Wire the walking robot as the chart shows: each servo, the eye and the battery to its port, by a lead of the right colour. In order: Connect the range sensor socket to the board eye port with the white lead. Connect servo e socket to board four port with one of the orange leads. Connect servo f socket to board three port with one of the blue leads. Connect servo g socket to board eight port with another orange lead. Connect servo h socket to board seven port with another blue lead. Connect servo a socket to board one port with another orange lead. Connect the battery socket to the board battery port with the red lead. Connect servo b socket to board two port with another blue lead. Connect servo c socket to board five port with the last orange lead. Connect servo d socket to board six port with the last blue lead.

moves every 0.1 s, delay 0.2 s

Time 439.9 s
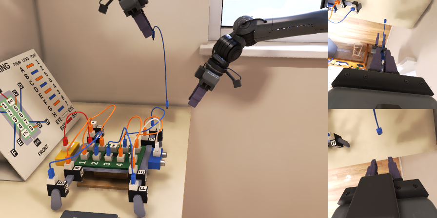C523 R521602504451587506512500599031e622525469 L487545507547588494512500599013e394472469

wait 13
R497500502500499500500
R495501504500497500500
R491501505501495500500
R488502506501494500500
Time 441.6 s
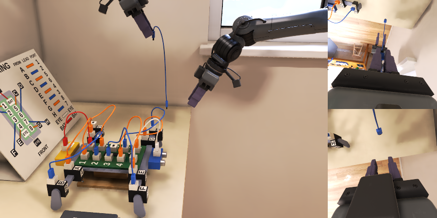C523 R520602505451587505510500599031e622525469 L487545507547588494512500599013e394472469

R486503505500493499500
R485503505501493499500e481494511
R484502505501493500500
R484502503501493500503
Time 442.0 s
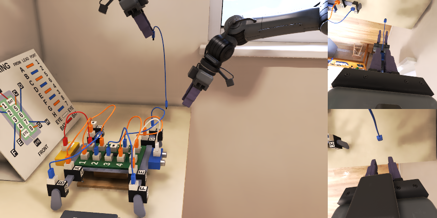C523 R515603507451587501501499600031e616524473 L487545507547588494512500599013e394472469

R483503501501494499500
R481502501500495499500
R480502500500497500496
R481502499
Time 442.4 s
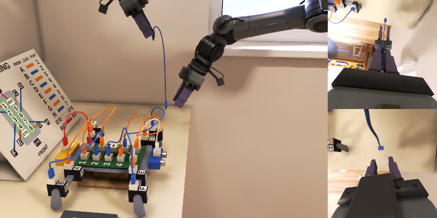C523 R508604508452588497491498600034e607523477 L487545507547588494512500599013e394472469

R486502497
R490500498
hold
hold
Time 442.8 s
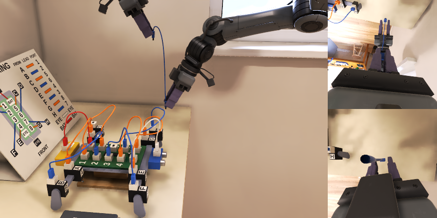C523 R500605508452587497489498599029e599523478 L487545507547588494512500599013e394472469

hold
R500500500500500500471
hold
hold
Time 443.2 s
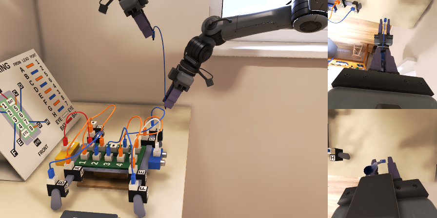C523 R500605508452587497489498599023e598523478 L487545507547588494512500599013e394472469

hold
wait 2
R499498499500501500500 L499502502
R498495498500502500500 L497505504500501500500
R497491497500503500500 L494511508
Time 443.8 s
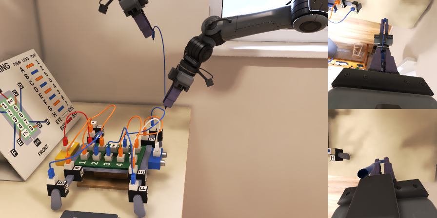C523 R500605508452587497489498599013e598523478 L487545508547588494512500599013e394472469

R495487495500505500500 L491515511500502499500
R493484493499506500500 L489518513500502499500
R492482493499506500500 L487519513500502500500
R492481493500506500500 L487520514500503500500
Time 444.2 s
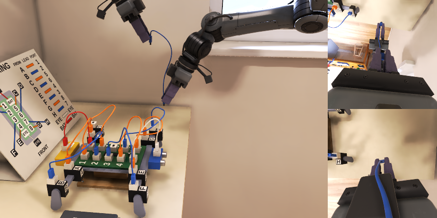C523 R498600506451587500496498600013e599523478 L484550512548587493515500599013e394473470

R492482493500507500500 L488520514500503500500
R492482492499507500500 L488520514500502500500
R492482492499506500500 L487521514500502500500
R492483492500506500500 L487520514500503500500
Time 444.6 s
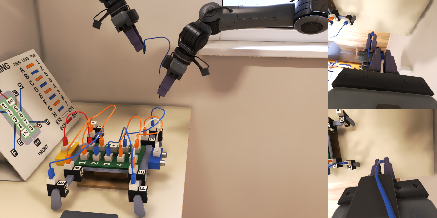C523 R494592503452587504506499600013e600524478 L479559518548587490519501598013e396475472

R492483492500506500500 L488519514
R492482491499507500500e493497503 L488520514501502499500
R492482492499507500500 L487521514500503499500
R493484493500506499500 L487520514500502500500
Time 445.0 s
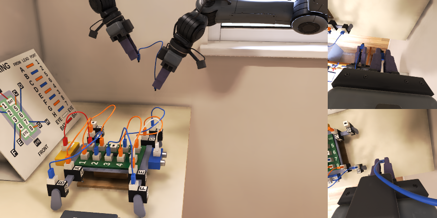C523 R491584499452587508515499599013e598524478 L473568524548587489522501598013e399478476

R494486495500505499500 L489517512500502500500
R494489496500503500500 L492512508
R497494498499502500500 L495507505
R498497499 L498503502
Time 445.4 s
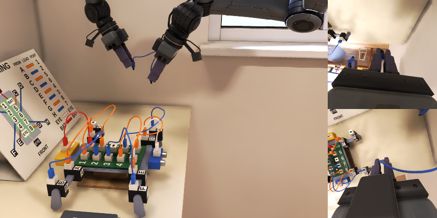C523 R488577496454588512524500597013e595523479 L468576529548586486526501597013e402481480

L500501501
R500500500
L500500500
B499500500
B492501503
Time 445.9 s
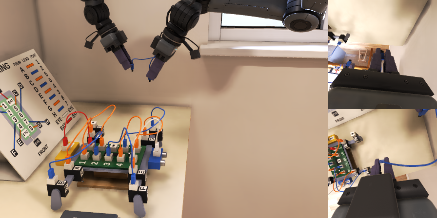C523 R487576496454588512525500597013e593523479 L467577530548587486526501597013e403482481

B479502509
B465503516
L499502496500500500500 B453505521
L499501498 B446505524
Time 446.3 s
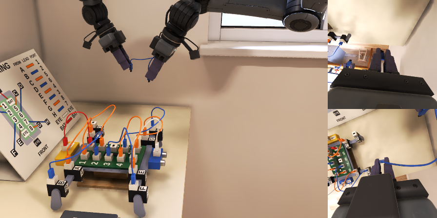C523 R486576493454588511524500597013e592522476 L465577527548587487525500597013e401482476

B442505525
B443505525
B447505523
B456504519
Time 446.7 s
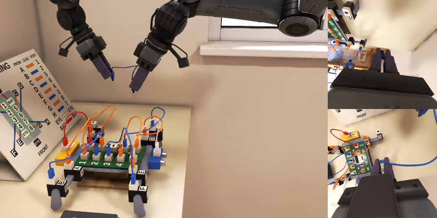C523 R475576466453588508517500599013e582523458 L452577499549587491518500598013e392482444

B468503514
B481502509
hold
hold
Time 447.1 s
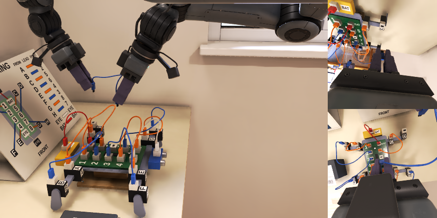C523 R468577442453588505511501599013e575523441 L443577473550587494512500599013e387482416

hold
hold
hold
hold
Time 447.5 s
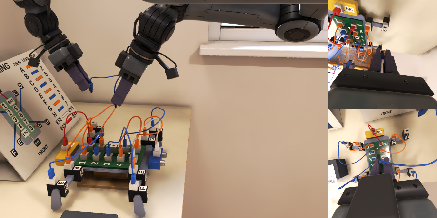C523 R467576442453588505510500599013e575522440 L442577473550587494512500599013e386482414

hold
R500503500 L500503500
R499507499 L500506500
R498513499 L499511500
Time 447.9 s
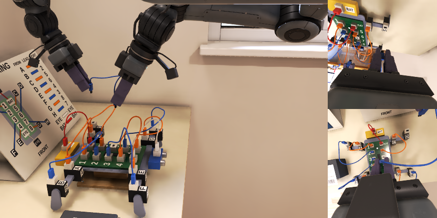C523 R467576441453588505510500599013e575523440 L442577472550587494512500599013e386482414

R497517500 L498514501
R497520500 L499517501
R498521499 L500518501500500501500
R497521499 L500518500
